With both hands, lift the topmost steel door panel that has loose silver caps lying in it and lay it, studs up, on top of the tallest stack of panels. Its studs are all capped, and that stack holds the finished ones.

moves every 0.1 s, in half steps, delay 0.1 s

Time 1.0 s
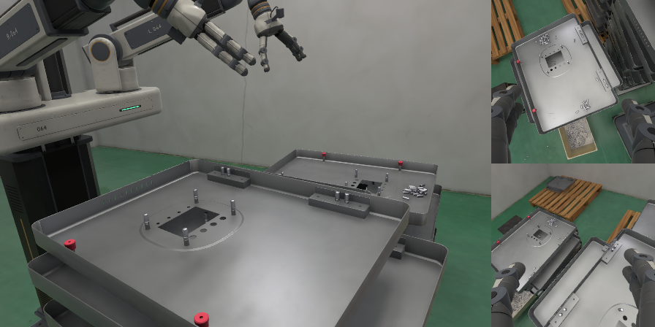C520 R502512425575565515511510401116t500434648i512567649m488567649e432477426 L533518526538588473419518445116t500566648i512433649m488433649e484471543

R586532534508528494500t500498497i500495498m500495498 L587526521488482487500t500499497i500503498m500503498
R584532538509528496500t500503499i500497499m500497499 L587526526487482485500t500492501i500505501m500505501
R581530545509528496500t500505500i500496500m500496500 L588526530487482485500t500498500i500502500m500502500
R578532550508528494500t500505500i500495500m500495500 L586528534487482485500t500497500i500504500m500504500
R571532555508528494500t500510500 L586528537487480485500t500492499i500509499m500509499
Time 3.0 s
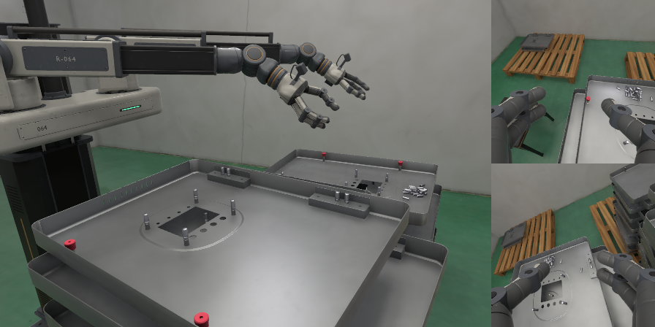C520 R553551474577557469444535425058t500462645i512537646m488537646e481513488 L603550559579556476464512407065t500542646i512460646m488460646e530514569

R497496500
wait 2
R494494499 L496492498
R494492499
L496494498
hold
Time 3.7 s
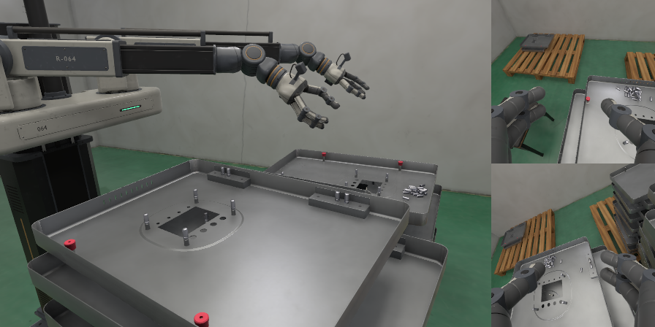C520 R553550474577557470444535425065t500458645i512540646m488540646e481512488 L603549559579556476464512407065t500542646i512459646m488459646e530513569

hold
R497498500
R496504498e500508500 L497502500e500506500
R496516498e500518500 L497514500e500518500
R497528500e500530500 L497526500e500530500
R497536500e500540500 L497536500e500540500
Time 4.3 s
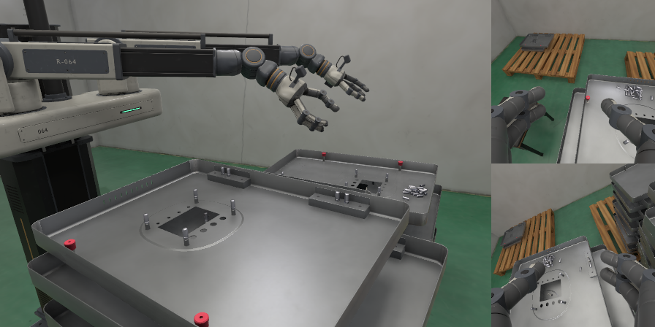C520 R553553474577557470444535425065t500458645i512540646m488540646e481514488 L603552559579556476464512407065t500542646i512459646m488459646e530515569

R497546500e500548500 L497546500e500550500
R497544500e500546500 L497544500e500548500
R497540500e500542500 L497538500e500544500
R497540500e500544500 L497540500e500544500
R497540500e500542500 L497540500e500544500
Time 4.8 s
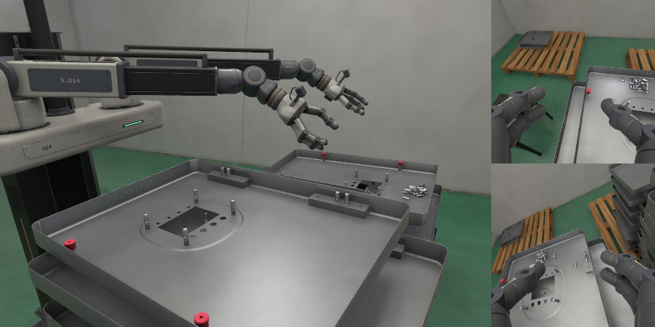C520 R553566474577557470444535425065t500458645i512540646m488540646e481526488 L603565559579556476464512407065t500542646i512459646m488459646e530527569

R497532500e500536500 L497532500e499536498
R497532500e500536500 L496532498e499536498
R497530500e502534499 L496530498e499534498
R497532500e502536499 L497532500e500536500
R497538500e500540500 L497536500e501542502
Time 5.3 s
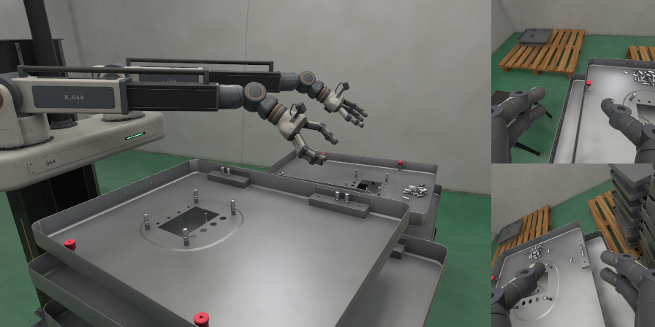C520 R553576474577557470444535425065t500458645i512540646m488540646e481537488 L603575559579556476464512407065t500542646i512459646m488459646e530538569

R499538498e502542499 L497536500e500542500
R499538498e502542499 L497538500e500542500
R497538500e500542500 L497538500e500542500
R497538500e500540500 L499536498e500542500
R497534500e500538500 L499532498e500538500
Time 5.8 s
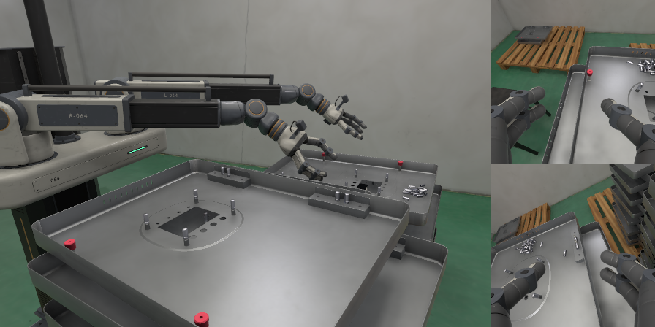C520 R553587474577557470444535425065t500458645i512540646m488540646e481548488 L603587559579556476464512407065t500542646i512459646m488459646e530549569

R497526500e500530500 L497524500e500532500
R497514500 L497514500
hold
L497496500
hold
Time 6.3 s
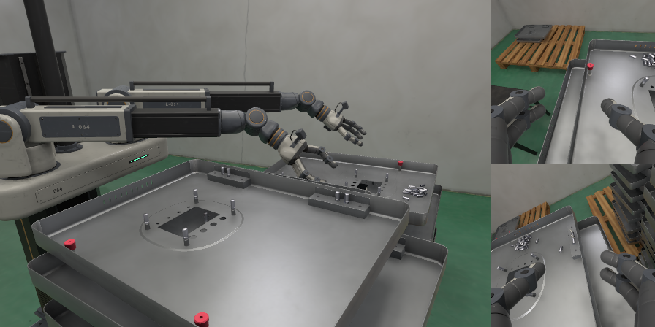C520 R553592474577557470444535425065t500458645i512540646m488540646e481555488 L603592559579556476464512407065t500542646i512459646m488459646e530555569

hold
hold
R497514502t500501500 L497512500t500495500i500505500m500505500
R496532505t500507500i500495500m500495500 L498528501t500491500i500509500m500509500
R496552505500498500500t500503500i500497500m500497500 L498546501t500488500i500512500m500512500
R495566503t500510500i500489500m500489500 L497556502500498500500t500496500i500503500m500503500
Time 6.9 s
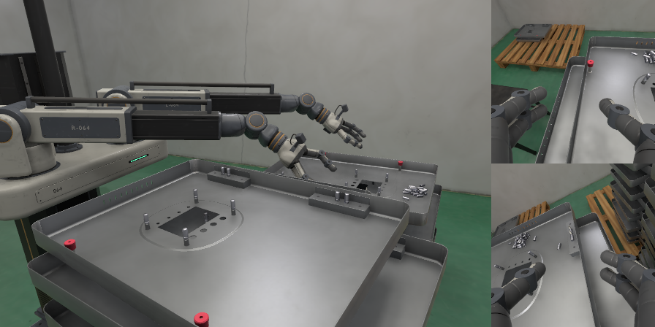C520 R553596474577557470444535425063t500459645i512540646m488540646e481558489 L603595559579556476464512407058t500538646i512463646m488463646e530558569

R497568502t500512500i500488500m500488500 L496558501t500486497i500510498m500510498
R498562501t500512500i500488500m500488500 L497554500t500494500i500506500m500506500
R497548500t500512500i500488500m500488500 L497542500t500490500i500511500m500511500
R497532500t500507498i500495499m500495499 L497528500t500495500i500504500m500504500
R497518500t500516495i500488497m500488497 L497516500t500484495i500512497m500512497
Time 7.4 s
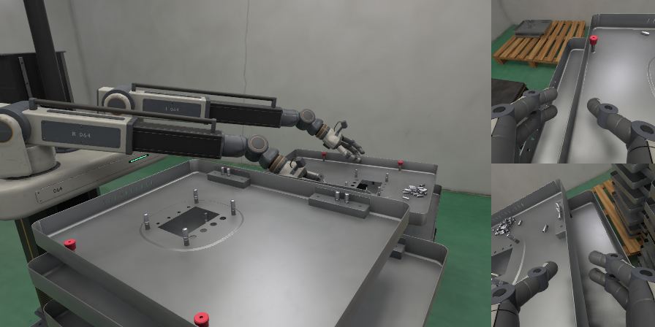C520 R552613475577557470445535424033t500475646i512525646m488525646e481572489 L603610560579556477465512407033t500525645i512475646m488475646e530571569

R497508500t500501500i500499500m500499500 L497508500t500497500i500504500m500504500
R497502500t500509498i500493499m500493499
Rt500496503i500501502m500501502 Lt500496500i500503500m500503500
Rt500504499i500497499m500497499 Lt500502501i500500501m500500501
Rt500496502i500501501m500501501 Lt500497500i500503500m500503500
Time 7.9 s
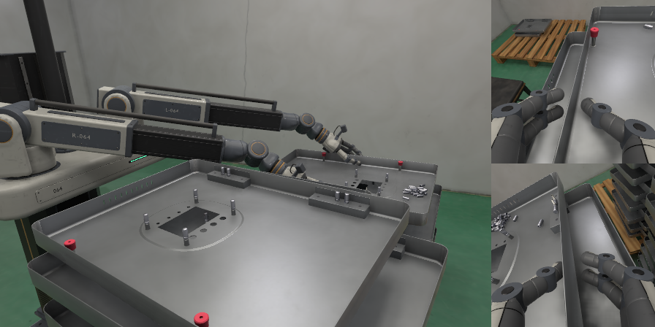C520 R552617475577557470445535424015t500485643i512517645m488517645e481575489 L603613560579556477465512407018t500517644i512482646m488482646e530574569

Rt500501501i500497501m500497501 Lt500500502i500501501m500501501
Rt500501501 Lt500498501i500504501m500504501
Rt500503501i500496501m500496501 Lt500497501i500504501m500504501
Rt500504500i500495500m500495500 Lt500495500i500505500m500505500
Rt500504501i500494500m500494500 Lt500495500i500506500m500506500
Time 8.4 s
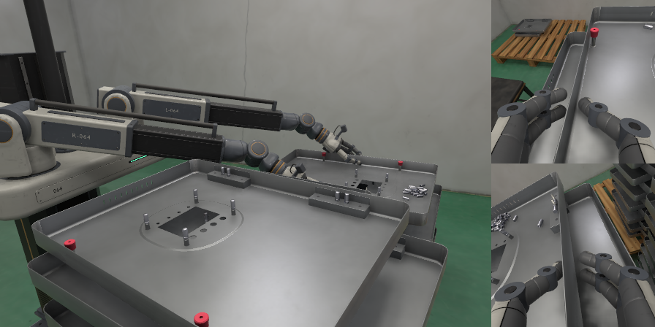C520 R552617475577557470445535424013t500485645i512515647m488515647e481575489 L603613560579557477465512407011t500514645i512486647m488486647e530573569

Rt500505500i500494500m500494500 Lt500495500i500506500m500506500
Rt500505500i500494500m500497500 Lt500495500i500505500m500505500
Rt500501499i500494499m500499499 Lt500499500
Rt500511495i500492496m500489495 Lt500489494i500509495m500509495
R499498498t500521488i500486492m500481491 Lt500478487i500517491m500517491
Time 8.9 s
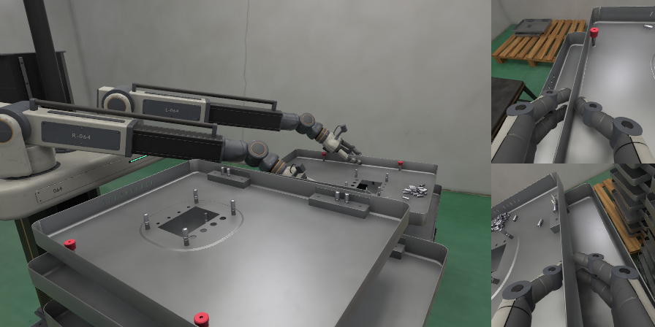C520 R552617475577557470445535424002t500489646i512507647m488511648e481575489 L603613560579557477465512407001t500509646i512492647m488492647e530573569

Rt500529482i500481488m500474486 Lt500472481i500522487m500522487
Rt500527483i500483490m500475487 L497496500t500473482i500521488m500521488
Lt500473483m500522488
hold
hold
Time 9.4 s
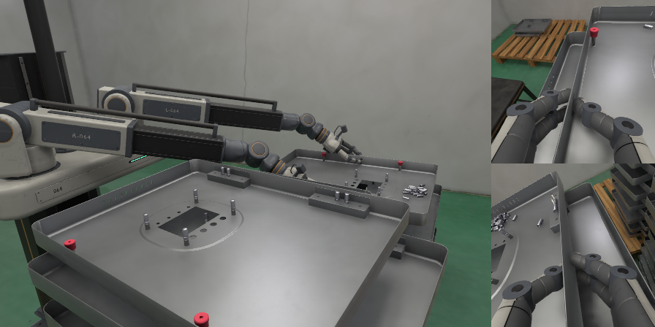C520 R553617475577557470445535424000t500492644i512503644m488509647e481575489 L603613559579557477465512407000t500507644i512493646m488493646e530574569

R494492499 L496494501
L496492501
R496488498 L497488500
R494484499 L497486500
R494482499 L496482501
R494478499 L496478501
R497472500 L496472501
R497468500i500484491m500474486 L497472502
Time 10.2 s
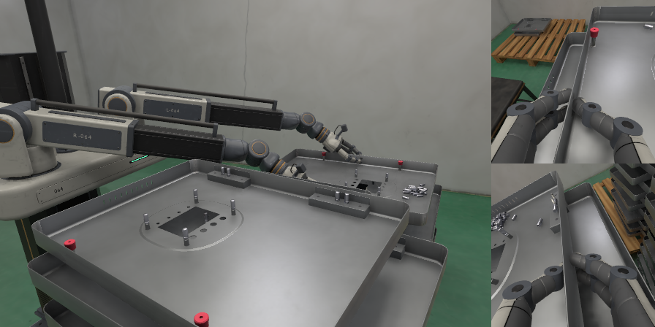C520 R552616475576558470444535425000t500492644i512503644m488510647e481574489 L603612559579557477464511407000t500507644i512493646m488493646e530572569

R496468501 L497474502
R491468501 L494472502
R493472500
hold
hold
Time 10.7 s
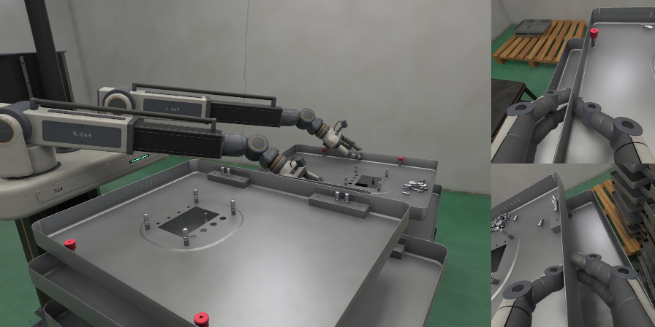C520 R552612475576557470445535424000t500493644i512503644m488510647e480571489 L603609559579557477465512407000t500507644i512493646m488493646e529569569

R494480499 L497480500
R493470500 L496466501500500497500
R493456500502500496500i500482490m500475487 L496448501502500496500
R493444500 L494434502
R492430496502500496500 L492420499502500496500
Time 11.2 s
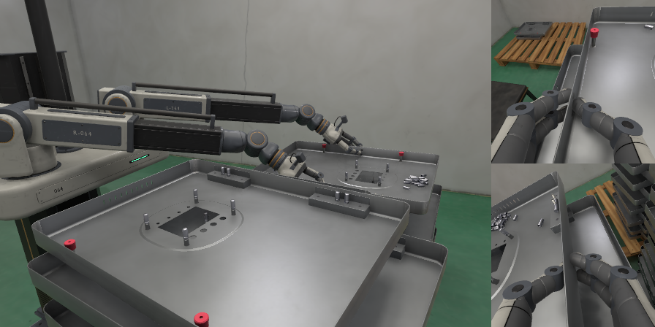C520 R552607475577557471445536425000t500492644i512503644m488510647e480568489 L603603559580556477465513407000t500507644i512493646m488493646e529566569

R490422493505500497500 L488408494504498495500
R487412485505498497500 L483402487
R483406476 L479398481503498498500
R478400466500496497500 L470398472502496499500
R473400455 L461398466
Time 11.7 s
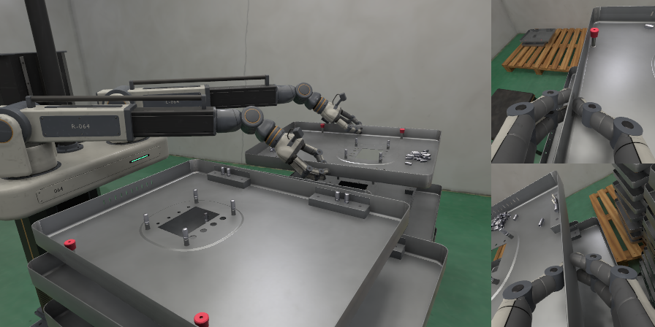C520 R551588472578556473446539425000t500493644i512503645m488510647e477553485 L600580556581555480466516407000t500507644i512493646m488493646e525548566

R466402446499494498500 L452404458499494498500
R462404436499492498500 L445410448499492498500
R458412424499492498500 L438420441499492498500
R453422418497492500500 L431430434497492500500
R451436412498492501500 L427446429497490500500
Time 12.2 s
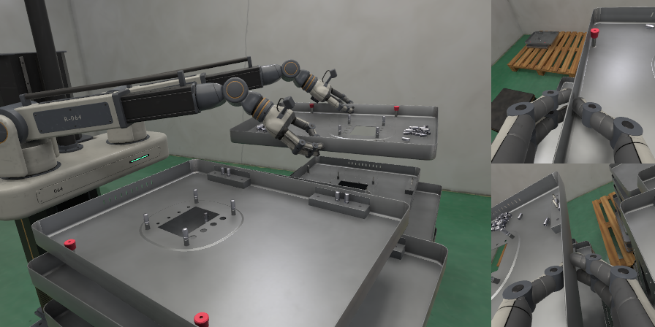C520 R543566455580556477451538421000t500493644i512503645m488510647e469534471 L587559543582555484472514405000t500507644i512493646m488493646e513530553

R450450410498492501500 L425460426498490501500
R451468407497490500500 L422476423500490500500
R450480406499490498500 L421484424500490500500
R450486406500490497500 L420490422500490500500
R449488409500490497500 L421490421499490498500
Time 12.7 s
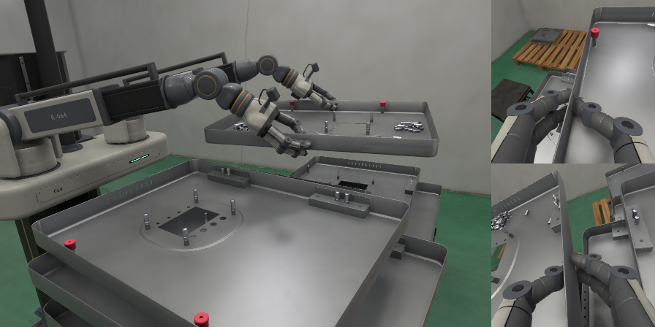C520 R530559429581557485459536416000t500493644i512503645m488510647e455527444 L565554520582556491481513403000t500507644i512493646m488493646e490524529

R449488409499492498500 L421490421500490497500
R451488407500492500500 L420490422502490499500
R452488409502490499500 L420490422500490500500
R450488410500490497500 L421492421500490500500
R450488410499490498500 L421492421502490499500
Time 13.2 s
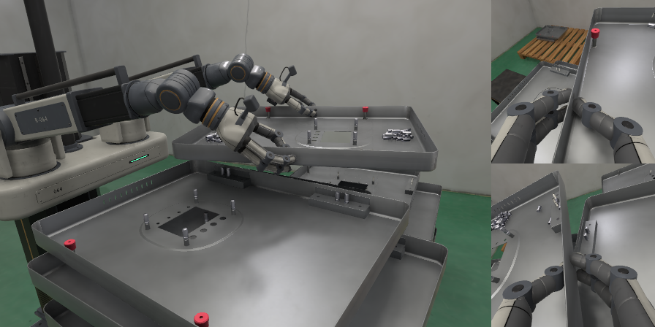C520 R519559407582556491466537413000t500493644i512503645m488510647e447527425 L547554501583556498489513401000t500507644i512493646m488493646e474525514

R450488410500490500500 L421492421502490499500
R453488411502492499500 L421492421500490500500
R451490412500492497500 L421492421500490500500
R451490412499490498500 L421492421502490499500
R451488412500490500500 L420492419502490499500
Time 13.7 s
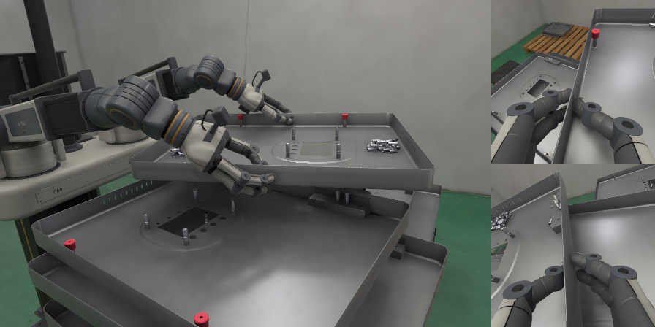C520 R507559383583556498474536411000t500493644i512504645m488510647e437527402 L526554479583556506498513401000t500507644i512493646m488493646e458525494

R453488413500492500500 L420492419500490500500
R454488415500492500500 L421494421500490500500
R455486417500490500500 L422496423498490501500
R454484419498490501500 L426498425498490501500
R458488427498492501500 L430502430498492501500
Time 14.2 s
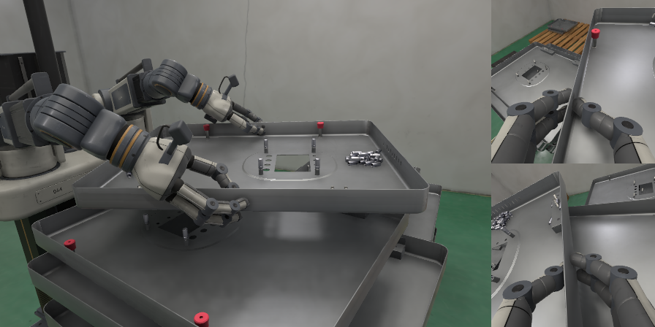C520 R496558359582557506482536408000t500493644i512503645m488510647e429526378 L506554457582556512507512401000t500507644i512493646m488493646e443525473

R462492434498492501500 L435504436500492500500
R466500443498494501500 L443506445500492500500
R471502452500496500500 L452510453500494500500
R476506463500496500500 L463512465500494500500
R480508472499496498500 L469512473502496499500
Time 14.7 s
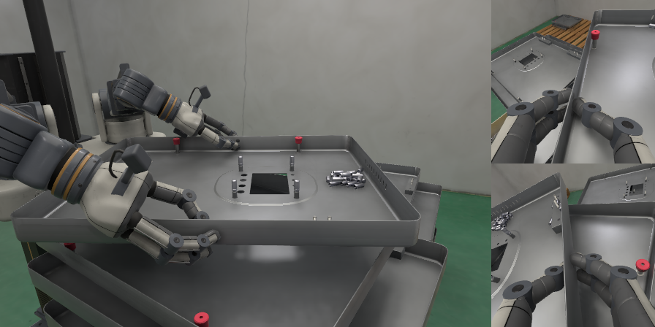C520 R487561343581558510487535407000t500493644i512504645m488510647e423527359 L491558441580557517513511401000t500507644i512493646m488493646e433527455

R484512482500498497500 L477510482t500474484i500521488m500523487
R490512490503498498500 L484510492502498499500
R493512497 L490508497503498498500
R494512499503500498500 L493506500
R494508502 L495506503
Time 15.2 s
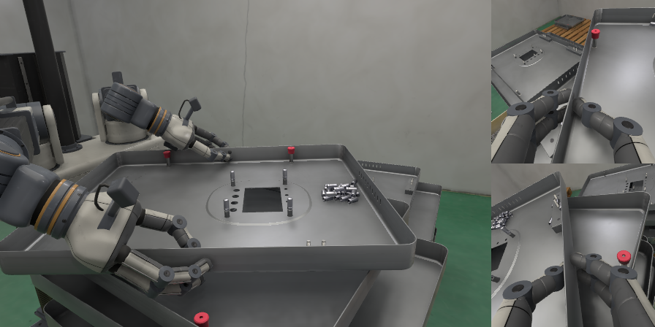C520 R485568338581557512489536407000t500493644i512504645m488510647e421533353 L487563436580556520515513402000t500507644i512493646m488493646e429531449

R495502503 L496506505
R495500503 L498502504
R497502502 L498498504
hold
hold
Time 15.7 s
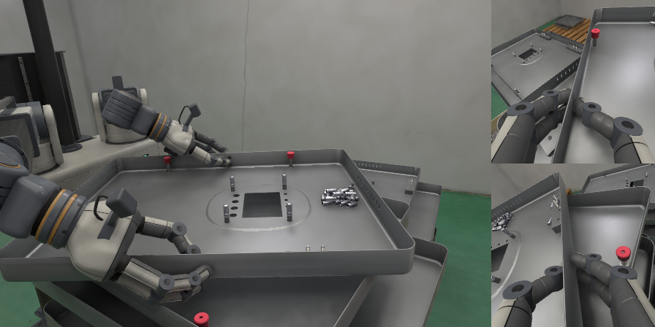C520 R485569338582556512489537408000t500493644i512503644m488509647e421535352 L487566437581556520515513402000t500507644i512493646m488493646e429534448

R497502502 L498496504
R497506502 L498498504
R497510502 L498502504
R497514502 L498506504
R497490502500500500500 L498492501500500500500
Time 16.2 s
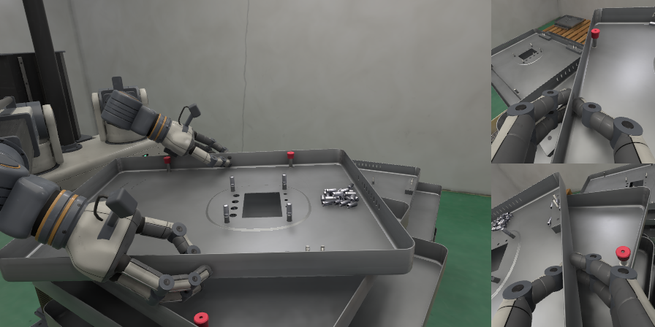C520 R485570338582555512489536407000t500493644i512503644m488509647e421536352 L487566437581555519515513402000t500507644i512493646m488493646e429535448

hold
hold
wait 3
R497488502 L497492502
hold
hold
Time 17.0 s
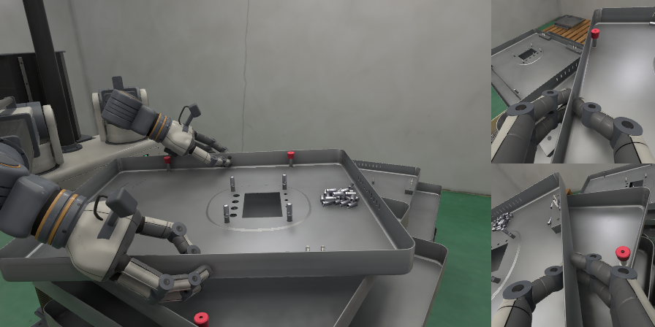C520 R485569338582556512489536407000t500493644i512503644m488509647e421535353 L487566436581556519515513402000t500507644i512493646m488493646e429534448

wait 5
Rt500524485i500483491m500476487 Lt500476486i500521489m500522488
R498496504t500512494i500492496m500488495 L498496504t500488494i500510495m500511495
Rt500499500i500500501m500500501 L499498506t500501500i500499500m500500501
R498498504501498502500t500498500i500502500m500502500 Lt500502500i500498500m500498500
R500498503t500497500i500502500m500502499 Lt500502500i500497500m500497500
Rt500497499i500503499m500503498 Lt500503499i500497499m500496499
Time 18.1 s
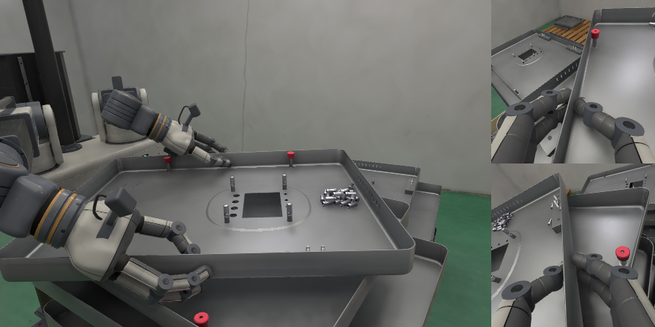C520 R485569338582555513489537408001t500491645i512505646m488512649e421535352 L487566437581555519515513402001t500509645i512492646m488492647e429534449

Rt500491500i500510500m500509499 Lt500508500i500491500m500491500
Rt500486501i500520501m500516499 Lt500517500i500486500m500486500
Rm500516498 Li500487501
Ri500510501m500516498 Lt500508500m500492500
Rt500497500m500514499 Lm500496500
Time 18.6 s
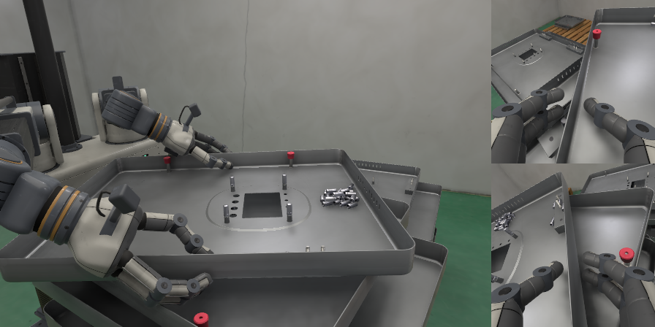C520 R486569339582556513490536407028t500477645i512523646m488520645e421535353 L487566437581556520515513402030t500526645i512478646m488478646e429534449

Rm500514501 Lt500499501
Rt500499500
R494504495m500513502
Rm500513502 L499496498
Rm500513502 L499494498
R495502494 L498494501
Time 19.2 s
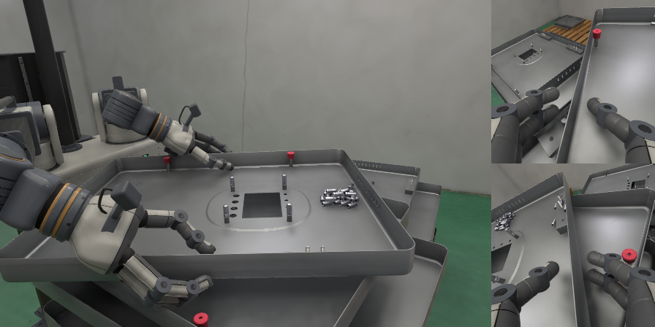C520 R486568340582556513490536407032t500475645i512525646m488524645e422534353 L487566437581556519515513402032t500525646i512476647m488476647e429534448

R494496492m500512502 L498490501
R494488495t500498500i500501500m500512501 L500482500
R495472496m500510501 L500466500t500502500i500498500m500499500
R496452498t500497500i500503500m500508500 L498450501t500501500i500499500
R488436501t500490500i500511500m500506499 L490436500t500509500i500491500m500491500
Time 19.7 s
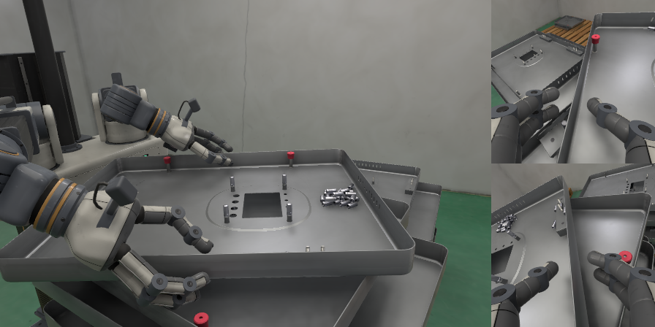C520 R485565338582556513489536407039t500473645i512525646m488534647e421532352 L487562437581556519515513402033t500526646i512476647m488476647e429531448

R478424501t500492500i500508500m500499499 L479426498t500509500
R464422498t500490500i500510500m500501499 L464422494
R450424496t500491500i500508500m500502500 L451424491t500507500i500493500m500493500
R445436495t500491500i500509500m500506500 L447436488t500506500i500493500m500493500
R448448496500500500500t500486500i500515500m500513500 L450450489502498499500t500513500i500486500m500486500
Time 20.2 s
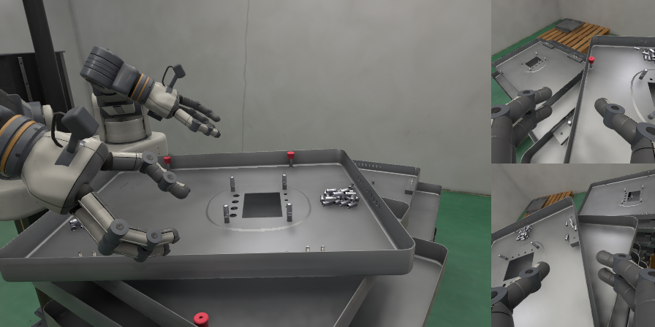C520 R478547337582556513489537408058t500462645i512536646m488538646e415516351 L480543435581556519515513402052t500535646i512466647m488466647e423516447

R459464498t500480500i500521500m500520500 L460464492t500520500i500480500m500480500
R469476498t500483500i500518500m500518500 L469476495t500521500i500478500m500478500
R481486501t500489500m500511500 L482486498
Lt500507499
hold
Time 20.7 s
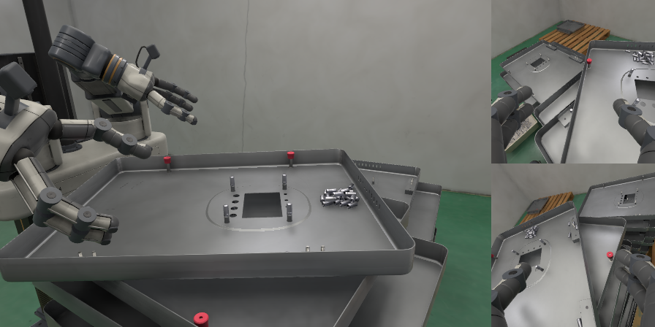C520 R468538336582556513489537408103t500440646i512559647m488559647e406509351 L470535433581555520516513402100t500559646i512442647m488442647e416509444

hold
hold
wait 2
R501496504 L501500504
L502500506
hold
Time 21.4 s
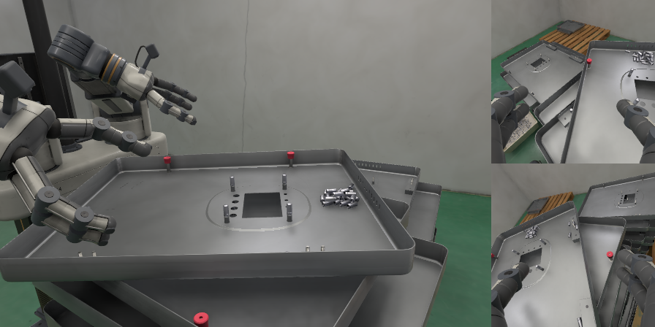C520 R468538336582556513489537408105t500438646i512560647m488560647e406509351 L470535433581555520516513402105t500561645i512439647m488439647e416509444

hold
hold
hold
hold
hold
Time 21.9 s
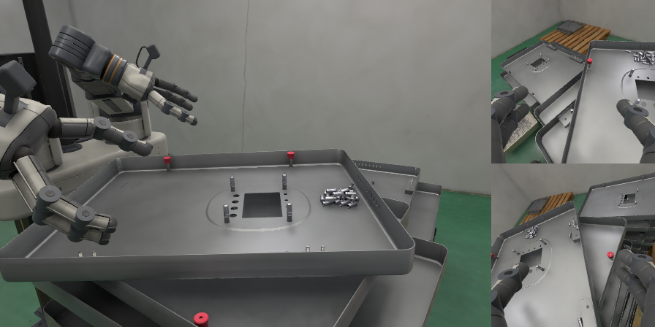C520 R468538336582556513489537408105t500438646i512560647m488560647e406509351 L471535433581555520516513402105t500561645i512439647m488439647e416509444

hold
hold
hold
hold
hold
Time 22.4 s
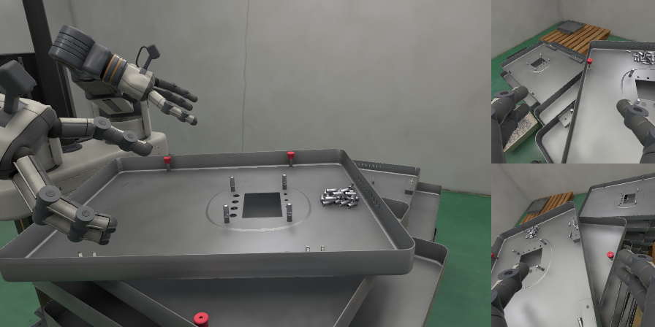C520 R468538336582556513489537408105t500438646i512560647m488560647e406509351 L471535433581555520516513402105t500561645i512439647m488439647e416509444

done
